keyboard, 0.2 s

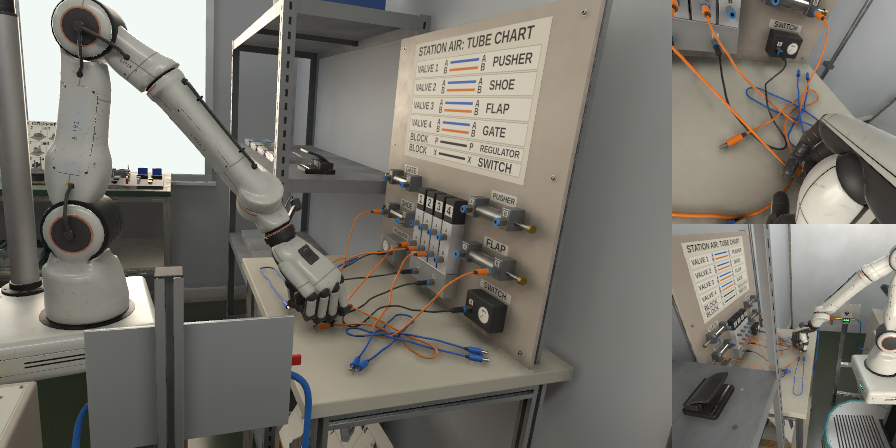R -13 443 931, -1 97 24, 88 12 -46, 10, tips 25 44 155, 25 89 157, 9 62 106, -14 57 94, -31 55 84. Base. Camera 1311, 2 24 97, 100 -8 0

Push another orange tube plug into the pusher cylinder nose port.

> a5 r20 w18 j1
